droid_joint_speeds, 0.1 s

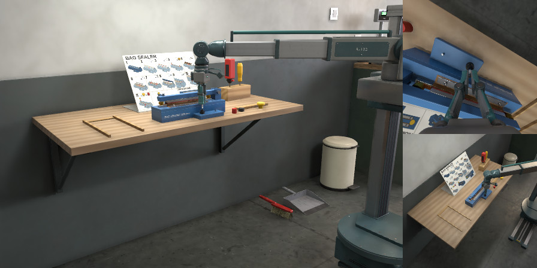R joints 39 90 192 192 0 -90 21, 709 -527 899, 0 0 -100, 87 50 0, 5. Torso joints 630. Base. Camera 1687 866 1227, -55 -79 -27, -82 58 -1

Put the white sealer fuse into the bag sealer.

[0.00, -0.02, 0.002, 0.002, 0.00, 0.02, 0.00, 1.00, 0.000, 0.000, 0.000, 0.00]
